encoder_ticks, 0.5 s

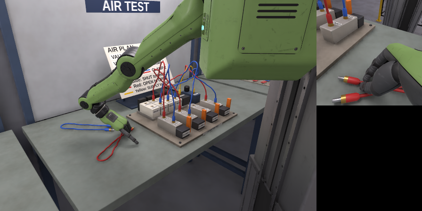R joints 45 20 11 -98 -157, 384 -415 864, -21 -42 -88, -85 53 -5, 0, tips 20 38 125, 21 54 124, 6 33 91, -18 145 97. Torso joints 871. Base. Camera 198 434 1361, 4 -92 -39, -100 -5 0
2556,2270,2171,932,263,0,20,38,125,21,54,124,6,33,91,-18,145,97,871,0,0,2048

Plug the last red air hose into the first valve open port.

2535,2270,2230,879,294,0,20,43,123,20,51,123,6,33,91,-18,145,97,868,0,0,2048
